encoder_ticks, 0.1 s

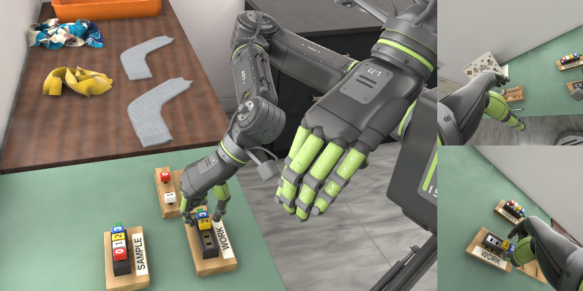R joints 123 67 -120 130 63 -78 86, 434 -287 72, -1 0 -100, 94 -34 -1, 20, tips 15 22 124, 15 69 126, 6 45 64, -10 42 57, -22 41 52. L joints 126 8 -75 84 88 -105 75, 425 -40 344, 0 0 -100, -100 0 0, 96, tips 15 12 123, 21 -106 124, 4 -106 125, -13 -107 122, -28 -104 102. Torso joints 255. Base. Camera 731 193 649, -46 -67 -59, -83 56 1
3451,2805,681,3524,2769,1162,3023,20,15,22,124,15,69,126,6,45,64,-10,42,57,-22,41,52,3484,2142,1200,3004,3044,851,2905,96,15,12,123,21,-106,124,4,-106,125,-13,-107,122,-28,-104,102,255,0,0,2048

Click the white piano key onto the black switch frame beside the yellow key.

3477,2853,695,3503,2797,1155,2944,24,15,20,124,15,73,125,6,44,69,-10,40,62,-21,39,55,3484,2141,1200,3004,3044,851,2906,96,15,12,123,21,-106,124,4,-106,125,-13,-107,122,-28,-104,102,255,0,0,2048
